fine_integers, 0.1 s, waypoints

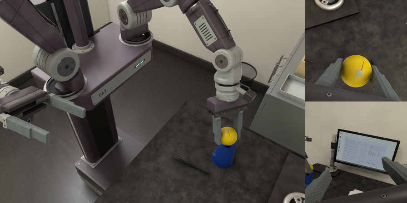R 305 -344 368, 97 23 -7, 24 -89 38, 110. L 584 9 144, 32 -22 -92, -56 -83 1, 58. Camera 672 -488 796, -42 54 -73, 80 61 -1
30487,-34427,36763,21131,6846,20628,11000,58426,922,14442,28372,-8679,5647,5838

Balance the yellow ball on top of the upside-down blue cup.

30418,-34452,36744,21112,6849,20633,11000,59196,1709,13809,28494,-8576,5703,4608
